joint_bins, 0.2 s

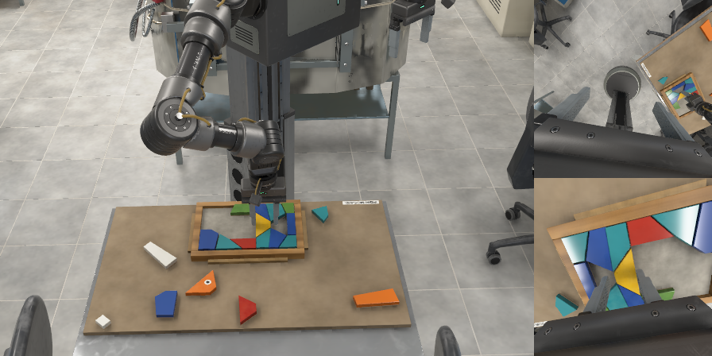R joints 57 57 -101 125 -66 -36 11, 297 -341 59, 0 0 -100, -64 -77 0, 46. L joints 135 12 -110 126 -56 30 -154, 379 79 437, 0 0 -100, 0 -100 0, 110. Torso joints 935. Base. Camera 1272 -1156 1172, -60 51 -61, 66 75 -2

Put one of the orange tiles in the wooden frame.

141 121 127 114 126 142 120 199 128 128 128 128 128 128 128 255 128 128 128 128
